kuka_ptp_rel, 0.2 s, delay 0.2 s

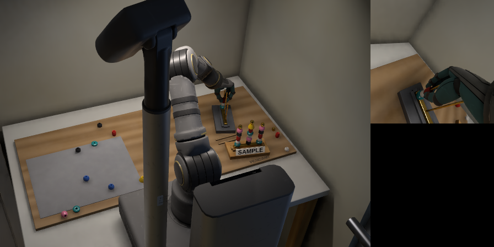R joints 0 40 -32 97 -31 30 87, 478 -296 82, 1 -6 -100, 11 -99 6, 6, tips 13 31 103, 20 50 105, 5 49 105. Torso joints 584. Base. Camera -686 390 1160, 67 -31 -67, -38 -92 5

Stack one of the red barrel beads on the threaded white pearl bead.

PTP_REL {A1 0.15, A2 -3.30, A3 0.22, A4 -0.35, A5 0.29, A6 2.82, A7 -2.47}
GRIP(10.7)
SET_thumb({thumb_x -0.1, thumb_y -2.1, thumb_z 0.1})
SET_index({index_x 0.3, index_y 1.7, index_z -0.1})
SET_middle({middle_x 0.0, middle_y 1.1, middle_z 0.2})
